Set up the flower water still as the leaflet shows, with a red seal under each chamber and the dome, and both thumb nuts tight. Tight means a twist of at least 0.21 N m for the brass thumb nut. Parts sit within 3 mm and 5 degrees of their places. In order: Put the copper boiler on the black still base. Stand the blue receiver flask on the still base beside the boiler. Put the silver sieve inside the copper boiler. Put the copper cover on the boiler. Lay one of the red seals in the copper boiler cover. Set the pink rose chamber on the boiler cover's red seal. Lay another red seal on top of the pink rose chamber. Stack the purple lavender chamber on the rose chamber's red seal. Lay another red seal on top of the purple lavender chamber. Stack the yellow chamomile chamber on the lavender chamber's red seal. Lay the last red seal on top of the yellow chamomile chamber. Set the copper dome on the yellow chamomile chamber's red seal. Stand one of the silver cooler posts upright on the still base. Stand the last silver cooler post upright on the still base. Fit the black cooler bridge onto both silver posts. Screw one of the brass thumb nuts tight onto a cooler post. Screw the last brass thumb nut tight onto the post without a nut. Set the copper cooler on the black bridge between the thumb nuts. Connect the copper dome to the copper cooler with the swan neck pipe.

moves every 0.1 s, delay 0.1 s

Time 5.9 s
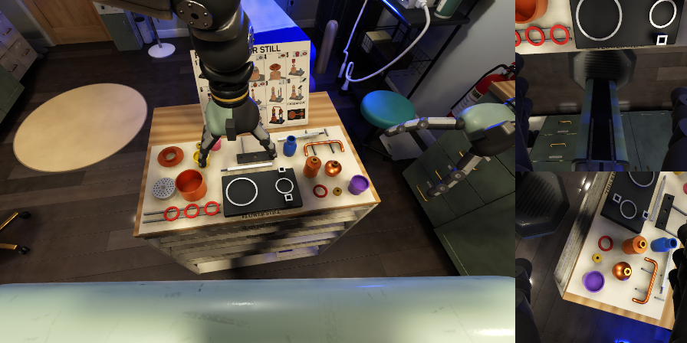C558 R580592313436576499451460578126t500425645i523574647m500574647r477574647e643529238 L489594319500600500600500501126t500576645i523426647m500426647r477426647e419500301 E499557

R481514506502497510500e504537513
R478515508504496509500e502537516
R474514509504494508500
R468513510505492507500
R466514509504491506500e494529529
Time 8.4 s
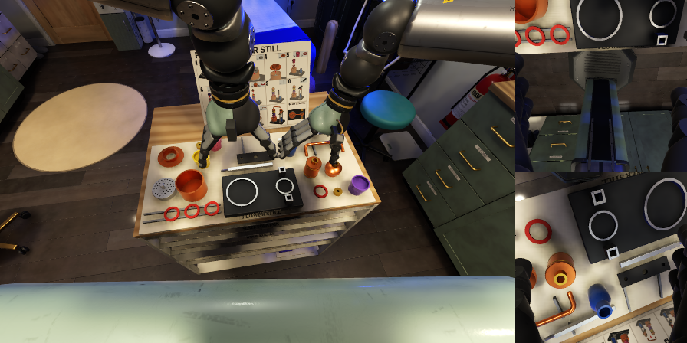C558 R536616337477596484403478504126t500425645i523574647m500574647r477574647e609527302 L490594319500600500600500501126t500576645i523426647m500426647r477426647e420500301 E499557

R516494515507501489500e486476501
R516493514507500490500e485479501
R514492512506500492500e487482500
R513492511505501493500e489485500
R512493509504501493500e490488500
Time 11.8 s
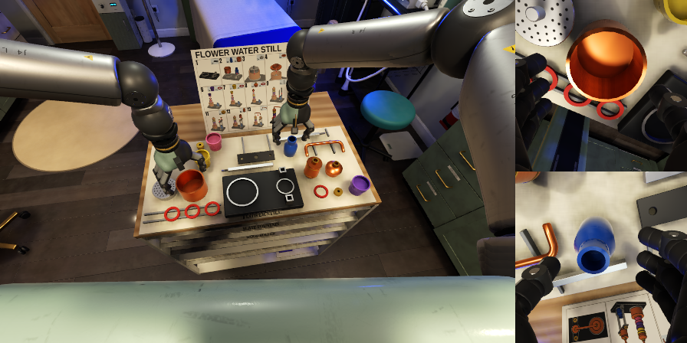C558 R528641372500600500400500505069t500454645i523540646m500540646r477540646e572535320 L446638331500600500583500556091t500554647i523445647m500445647r477445647e390528300 E499557

Rt500501500i500499500m500499500r500499500 L501499499
Rt500501500
Rt500502500
Rr500502500
R502499499i500501500m500501500 L501498499
L502498498
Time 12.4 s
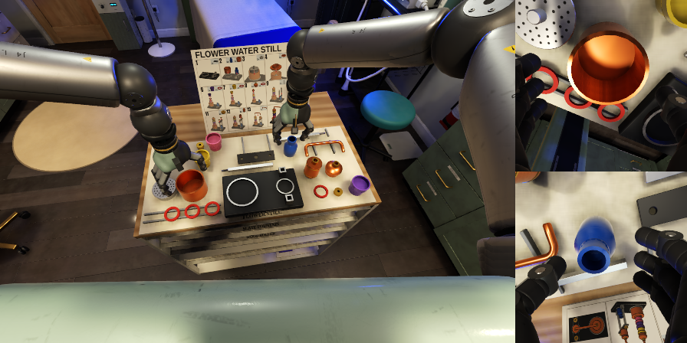C558 R529641372500600500400500505062t500458645i523538646m500538646r477539646e572535320 L446638331500600500583500556103t500561645i523440646m500440646r477440646e390529300 E499557

R502500499
hold
hold
hold
L501507501500499500500
L502516502t500497499i500503500m500503500r500503500
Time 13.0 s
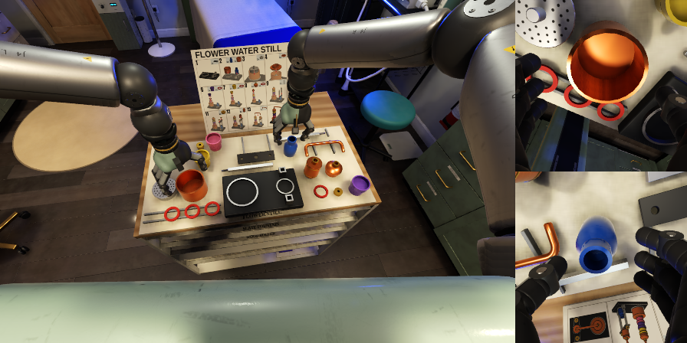C558 R529641372500600500400500505062t500459645i523539646m500539646r477539646e572535320 L446638331500600500583500556103t500561645i523440646m500440646r477440646e390529300 E499557

L502521502t500494499i500506500m500506500r500506500
L502520501t500491499i500509500m500509500r500509500
L502516500t500490500i500511500m500511500r500511500
L501511499i500506500m500506500r500506500
L500506498t500503500i500506500m500506500r500506500e500509502
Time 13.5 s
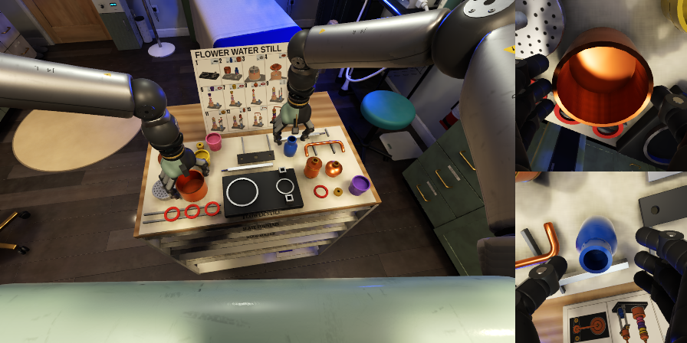C558 R529641372500600500400500505062t500459645i523539646m500539646r477539646e572535319 L447648332500600500582500557088t500554644i523448646m500448646r477448646e392535303 E499557

Lt500496502m500505501
Lt500485501i500508501m500510501r500508501
Lt500474499i500511500m500513500r500511500
Lt500476499
Lt500474497i500514499m500519499r500512499
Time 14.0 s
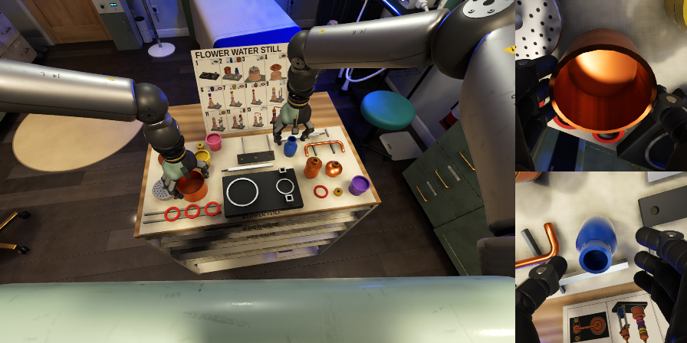C558 R529641372500600500400500505062t500459645i523539646m500539646r477539646e572536320 L447650332500600500582500557084t500552646i523455647m500451647r477456647e392537303 E499557

Lt500477498i500513499m500517499r500511499
Lt500481498i500511499m500516499r500509499
Lt500484499i500509499m500513499r500507499
L500498499t500482499m500514500r500507500
L500493499t500473497i500513499m500517499r500511499
L501487499t500472497m500518499
L509484501500502500500t500470497i500515499m500520499r500513499
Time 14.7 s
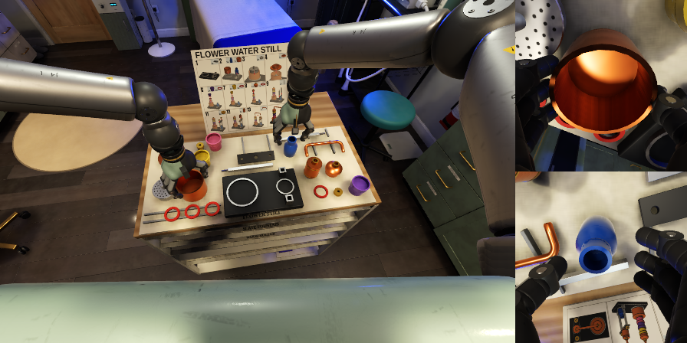C558 R529641372500600500400500505062t500459645i523539646m500539646r477539646e572536319 L447648332500600500582500557083t500552645i523456646m500451646r477457646e392536303 E499557

L518483502500504500500
L532480503500509500500
L543480501500513500500
L551481496501516500500
R501499498 L554483491501517500500e544488517
